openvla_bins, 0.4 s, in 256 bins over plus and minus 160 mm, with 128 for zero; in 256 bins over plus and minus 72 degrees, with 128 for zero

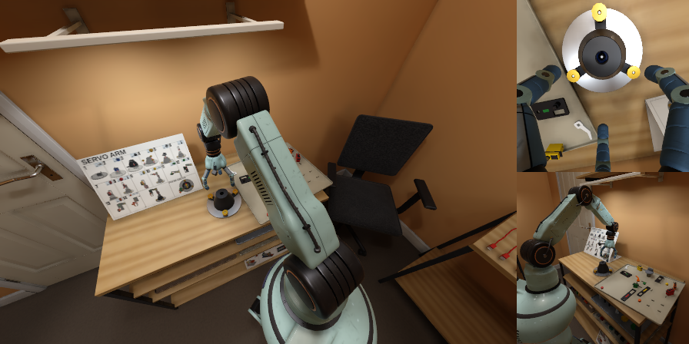R -181 42 816, 4 80 60, -94 -19 30, 116, tips 0 -66 147, 57 33 147, -57 33 146. Base. Head -48 48. Camera 1553, 0 -67 -74

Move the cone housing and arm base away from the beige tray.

127 137 144 127 124 124 208 128 128 128 128 128 128 128 128 128 128 128 128 128 128
